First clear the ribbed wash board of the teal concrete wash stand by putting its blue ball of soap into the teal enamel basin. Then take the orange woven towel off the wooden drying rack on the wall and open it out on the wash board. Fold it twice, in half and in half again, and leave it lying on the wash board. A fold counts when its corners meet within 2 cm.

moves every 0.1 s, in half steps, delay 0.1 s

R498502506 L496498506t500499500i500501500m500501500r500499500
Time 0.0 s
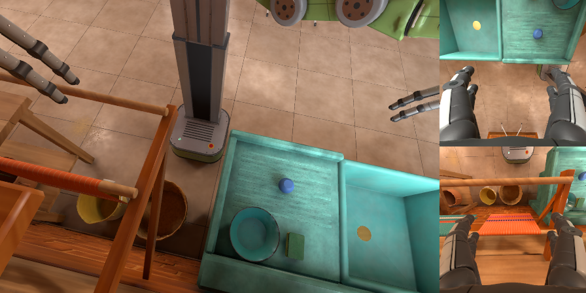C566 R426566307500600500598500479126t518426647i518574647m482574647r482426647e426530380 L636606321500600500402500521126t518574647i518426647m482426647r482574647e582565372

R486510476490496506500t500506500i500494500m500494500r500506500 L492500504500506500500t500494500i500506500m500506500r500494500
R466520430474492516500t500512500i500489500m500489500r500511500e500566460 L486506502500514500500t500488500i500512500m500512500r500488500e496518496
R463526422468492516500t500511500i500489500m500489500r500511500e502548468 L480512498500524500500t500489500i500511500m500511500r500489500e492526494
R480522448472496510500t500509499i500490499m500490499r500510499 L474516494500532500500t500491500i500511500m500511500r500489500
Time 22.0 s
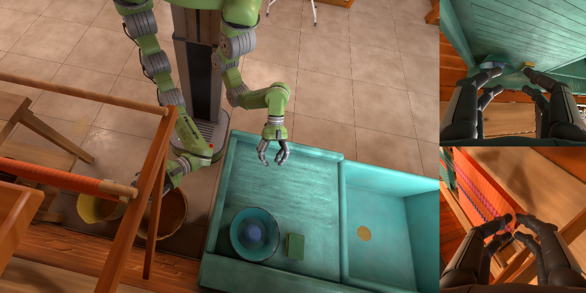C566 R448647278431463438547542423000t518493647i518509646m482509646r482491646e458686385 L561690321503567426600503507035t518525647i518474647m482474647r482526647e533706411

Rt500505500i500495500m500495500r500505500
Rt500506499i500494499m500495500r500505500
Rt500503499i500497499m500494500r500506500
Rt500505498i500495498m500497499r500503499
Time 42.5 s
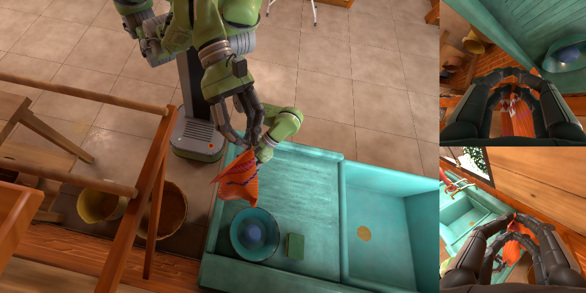C566 R517591295539553425411500454000t520496648i518509648m482505647r482495647e463610391 L531690311450576459564500423000t518505647i518494648m482492649r482506648e539690393

hold
hold
hold
hold
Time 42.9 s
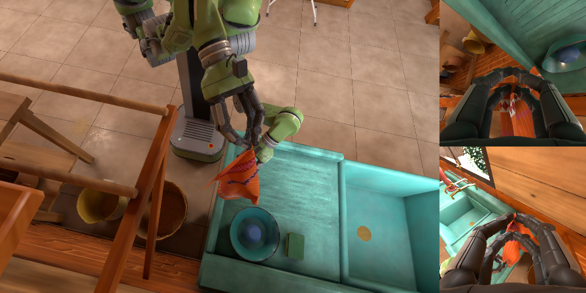C566 R517591295539553425411500454000t520496648i518509648m482505647r482495647e463610391 L531690311450576459564500423000t518505647i518494648m482492649r482506648e539690393

hold
hold
hold
hold
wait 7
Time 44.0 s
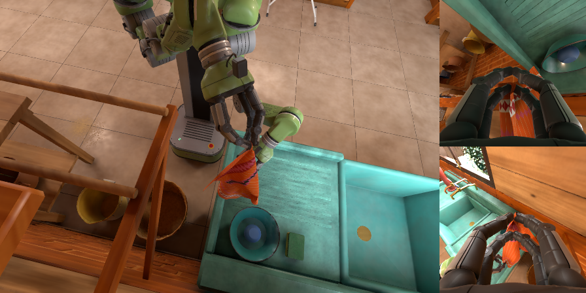C566 R517591295539553425411500454000t520496648i518509648m482505647r482495647e463610391 L531690311450576459564500423000t518505647i518494648m482492649r482506648e539690393

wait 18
R498498506 L502496504500500498500
R500498508502502498500e504502496 L510494504
R502496516506504496500e508500496 L530488504500504494500e504496498
R506492524510508492500 L552482504500506490500
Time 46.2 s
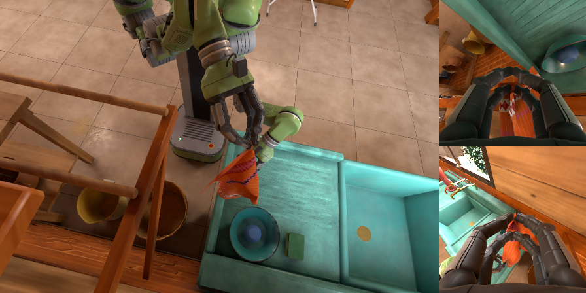C566 R517591296539553425411501454000t520496648i518509648m482505647r482495647e463610391 L532689312450577459564500423000t518505647i518494648m482492649r482506648e539689393

R510492534516512488500 L578470503500510484500
R512490544520518486500 L600460503500514480500
R514490552524520484500 L616456505500516476500
R516492556526522480500 L624456507502516474500
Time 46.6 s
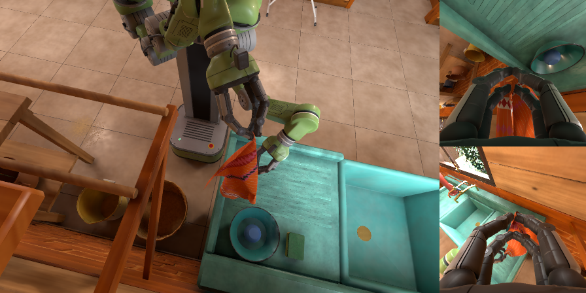C566 R520590302537558427408512463000t520495648i518509648m482505647r482495647e465608393 L548684312455581462558494418000t518505647i518494648m482492649r482506648e545678390

R518500556526522480500 L628456507500516472500
R520506554526522480500 L626456507500516472500
R520514554526522480500e520502510 L626456507500516472500e530454488
R522524554528524480500 L624456509500516472500
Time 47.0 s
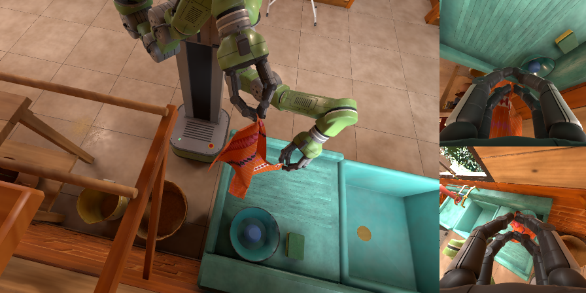C566 R524590313536565433407531481000t520495648i518510648m482505647r482495647e468604397 L574676313466588468545485412000t518505647i518494648m482492649r482506648e554657387

R526536554528530478500 L622458507502518472500
R530544552530538476500 L622458507500516472500e558446476
R534556550532544476500 L618462509498516470500e558464478
R536564550532550474500 L612464511498516470500e556472480
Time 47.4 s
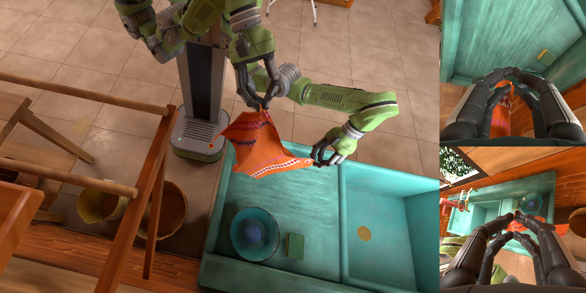C566 R530597323533572439413548509000t519495648i518510648m482505647r482495647e473608400 L600668314479594472530479407000t518505647i518494648m482492649r482506648e566643382

R536572548532552474500 L604466509500516472500e550474482
R534578544534552474500 L596470509500516472500
R532582538534552474500 L586472509498516470500
R530588536532552474500 L576478511498516470500
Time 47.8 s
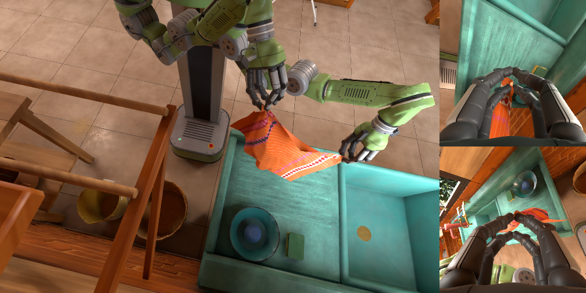C566 R538612332527579445434557549000t519496648i518510648m482505647r482495647e479616403 L623662315493596474514475404000t518505647i518494648m482492649r482506648e577636379

R528590534532552474500 L564482512498516472500
R526590532532550474500 L554488514500516472500
R522588528530548476500 L542492514500516472500
R518584524530546476500 L532496512498516474500
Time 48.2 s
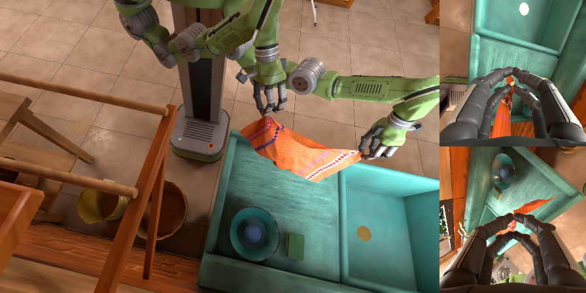C566 R545631339524586454470551580000t519496648i518510648m482505647r482495647e484629404 L638658318508596474498474404000t518505647i518494648m482492649r482506648e581634379

R516578520526542478500 L524498512498514478500
R512570516524536480500 L518498512500512482500
R510560516520530484500 L514500512500510484500
R506550514516526486500 L510500512500508486500e492512506
